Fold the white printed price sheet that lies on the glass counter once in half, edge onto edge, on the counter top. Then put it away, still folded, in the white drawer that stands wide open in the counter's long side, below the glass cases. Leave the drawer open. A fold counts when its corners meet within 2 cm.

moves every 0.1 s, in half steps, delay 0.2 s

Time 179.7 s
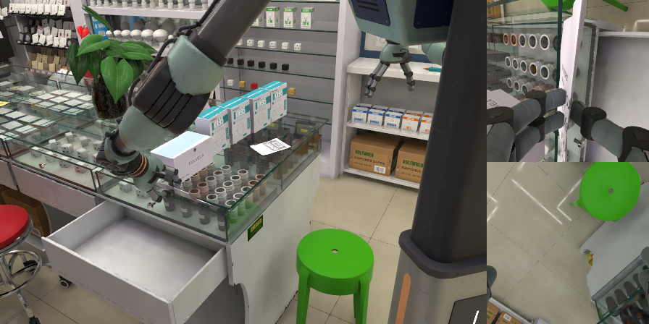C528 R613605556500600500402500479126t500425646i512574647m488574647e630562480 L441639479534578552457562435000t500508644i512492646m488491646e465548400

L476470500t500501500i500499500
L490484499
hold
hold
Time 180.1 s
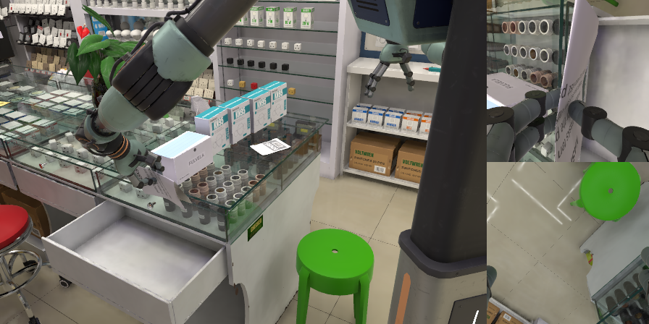C528 R613605556500600500402500479126t500425646i512574647m488574647e630562480 L433631480533581549456559432002t500509645i512491646m488490646e462544401

Lt500499500i500501500
R501500498 L503500500m500501500
R501506498e499506502 L503504500e500508503
R501514498e499516502 L501514498e500518500
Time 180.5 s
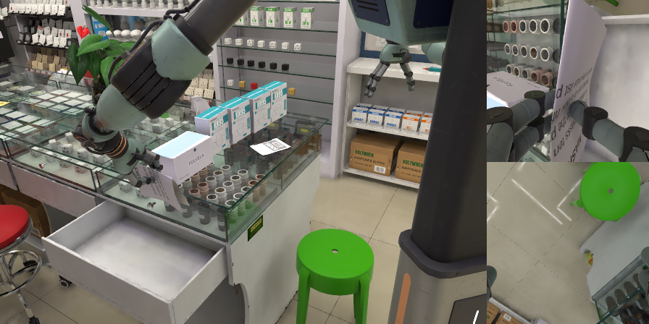C528 R613605556500600500402500479126t500425646i512574647m488574647e630562480 L433631480533581550456559433002t500509645i512491646m488490646e462544401

R504524498e500526503 L501522498e500526500
R503532500e500534503 L501530498e500534500
R501540498e499540502 L504540498t500501500i500499500m500499500e502542501
R501548498e500544500 L504548498e503550505
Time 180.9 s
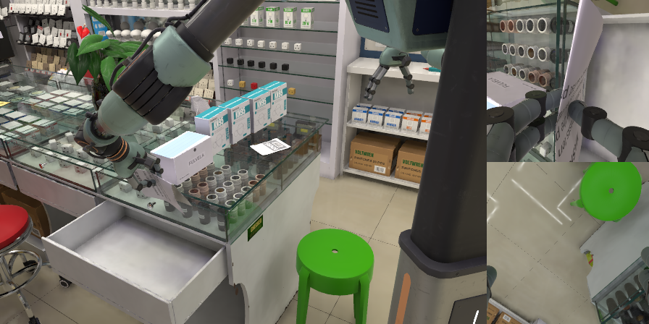C528 R613609556500600500402500479126t500425646i512574647m488574647e630567480 L433635480533581550456559433001t500509645i512492646m488491646e462549401

R503554497e501544498 L501554498e506554511
R504550498e500542500 L501546498e503548508
R503544500e500542500 L501542498e500544503
R503538500e499542502 L501536498t500499500i500501500m500501500e500542500
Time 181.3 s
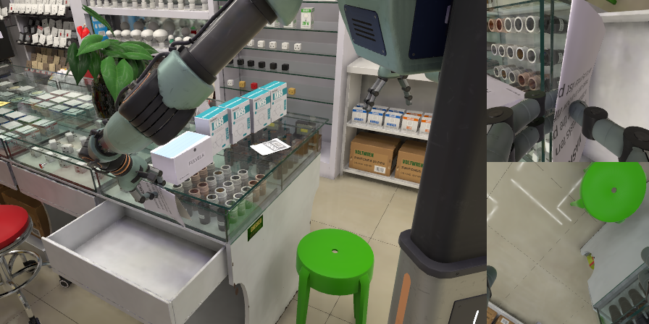C528 R613620556500600500402500479126t500425646i512574647m488574647e630577480 L433646480533580550456559433003t500510645i512491646m488490646e463560402

R501538498e499542502 L503540497e500542500
R501542498e499542502 L503542497e502544501
R501540498e499542502 L501540498e500544500
R503542497e500544500 L503540500e499544502
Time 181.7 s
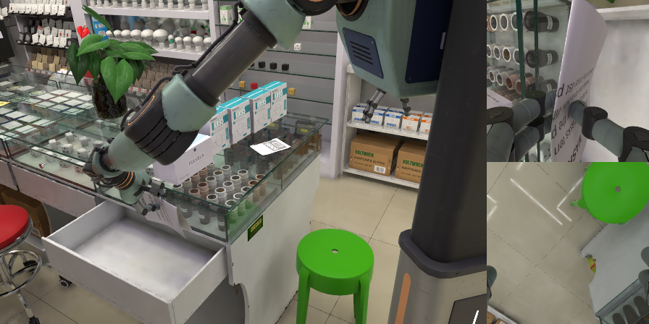C528 R613629556500600500402500479126t500425646i512574647m488574647e630586480 L433655480533580550456559433001t500509645i512491646m488490646e463569402

R501542498e500544500 L501540498e500544503
R501540498e499542502 L501538498e502542501
R501542498e499542502 L501540498m500499500e500544503
R503540500e500542503 L501540498i500499500e500544500
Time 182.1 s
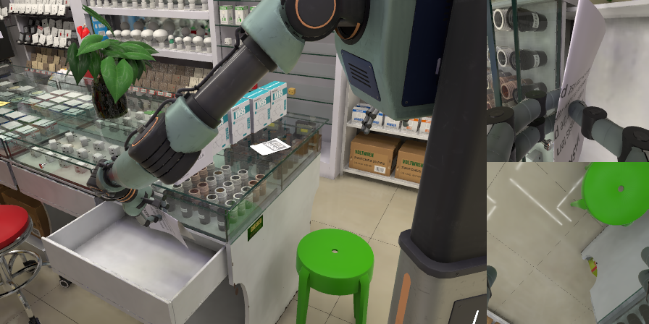C528 R613638556500600500402500479126t500425646i512574647m488574647e630595480 L433665480533581550456559433001t500509645i512492646m488491646e462578402

R504542498e502544501 L503540500t500501500e500544500
R504542498e502544501 L503542500e500544500
R501542498e500542500 L501540498e502544501
R501542498e499542502 L501540498e502544501
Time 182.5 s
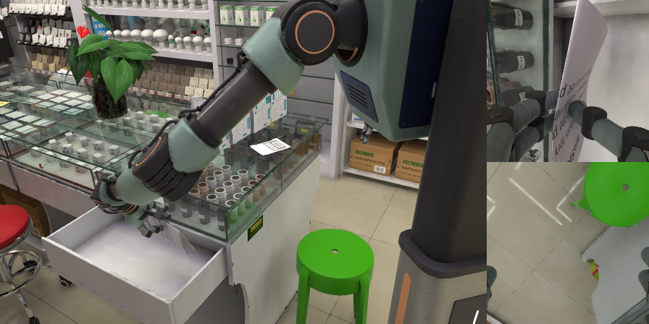C528 R613647556500600500402500479126t500425646i512574647m488574647e630605480 L433674480533580550456559433002t500509645i512491646m488490646e462587402

R501544498e499542502 L501542498t500499500e500544503
R501542498e500542500 L501540498i500501500m500501500e502544501
R501540498e499542502 L501538498e500542500
R501540498e499542502 L501538498e500542500
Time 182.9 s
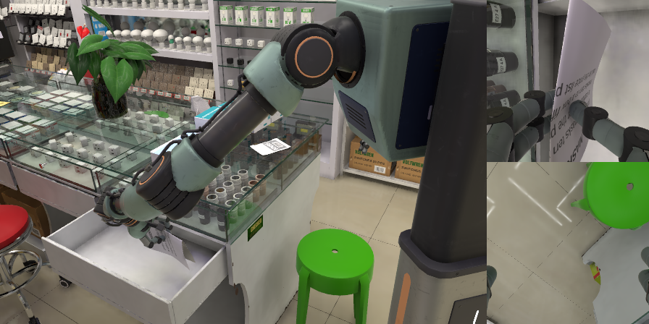C528 R613657556500600500402500479126t500425646i512574647m488574647e630614480 L433683480533581550456559433002t500510645i512491646m488490646e463597402

R501542498e500544500 L504542498e502546501
R501542498e500542500 L504542498e502544501
R501538498e500542503 L501538498e500542500
R503532500e500542503 L501530498t500501500i500499500m500499500e494536495
